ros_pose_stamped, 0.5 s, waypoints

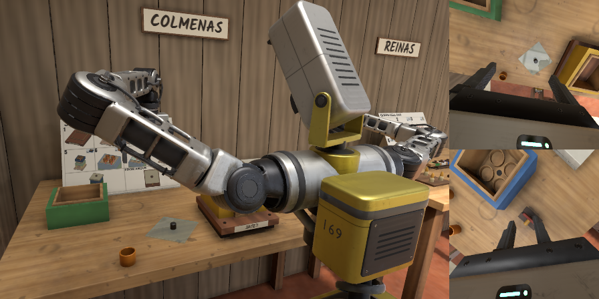R 470 -372 965, 22 31 -93, 80 -60 0, 36. L 379 341 1062, 0 0 -100, 0 -100 0, 110. Base. Camera -406 457 1292, 88 -40 -25, -40 -92 4
right_pose: {position: {x: 0.4698, y: -0.3720, z: 0.9652}, orientation: {x: -0.877, y: -0.440, z: -0.171, w: 0.088}}
right_gripper: {position: 0.0359}
left_pose: {position: {x: 0.3794, y: 0.3406, z: 1.0623}, orientation: {x: 1.000, y: 0.000, z: 0.000, w: 0.000}}
left_gripper: {position: 0.1100}
base: {forward: 0.0000, left: 0.0000, turn_left: 0.000}

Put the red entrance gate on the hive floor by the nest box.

right_pose: {position: {x: 0.4625, y: -0.3787, z: 0.9415}, orientation: {x: -0.988, y: -0.109, z: -0.110, w: 0.015}}
left_pose: {position: {x: 0.3796, y: 0.3406, z: 1.0622}, orientation: {x: 1.000, y: 0.000, z: 0.000, w: 0.000}}
base: {forward: 0.0001, left: 0.0001, turn_left: 0.000}
